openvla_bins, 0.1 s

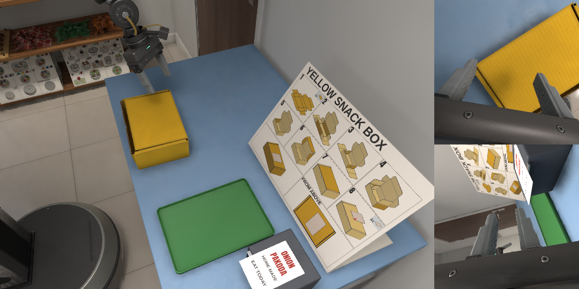R 27 295 532, 48 -59 65, -5 72 69, 26. L -174 -190 901, 31 71 63, -43 70 -57, 80. Base. Camera 1528, 0 -64 -77

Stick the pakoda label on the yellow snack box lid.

133 127 142 128 128 128 60 128 128 128 128 128 128 185 128 128 128
